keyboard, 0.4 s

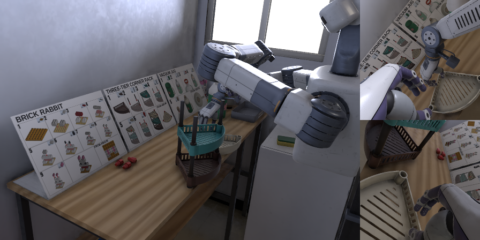R 174 587 1395, 0 100 0, -76 -1 -65, 30, tips 15 24 124, 24 70 125, 6 69 125, -10 40 66, -22 39 60. L 261 366 1279, 0 100 -1, 61 -1 -79, 30, tips 16 -24 125, 24 -70 126, 6 -69 125, -10 -40 66, -21 -39 59. Camera 659, 2 36 93, 100 -6 0

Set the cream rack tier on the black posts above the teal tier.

R> d11 f1 w22 q16 x1 L> d6 f91 w12
